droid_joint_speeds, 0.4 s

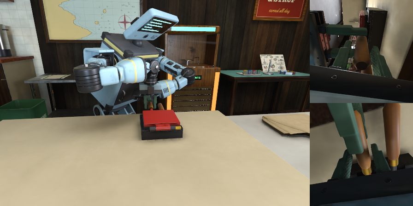R joints 115 51 -83 133 90 -95 -50, 375 -194 64, 0 -1 -100, 75 67 -1, 38. L joints 105 -1 -121 121 -31 -84 -174, 357 -171 61, 67 -74 0, 13 12 -98, 38. Torso joints 371. Base. Camera 901 -883 373, -55 77 -32, 81 59 0

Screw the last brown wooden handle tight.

[0.00, 0.00, 0.00, 0.00, 0.00, 0.00, 0.00, 0.66, -0.19, 0.11, 0.14, 0.00, -0.08, 0.13, 0.41, 0.65, 0.000, 0.000, 0.000, 0.000]
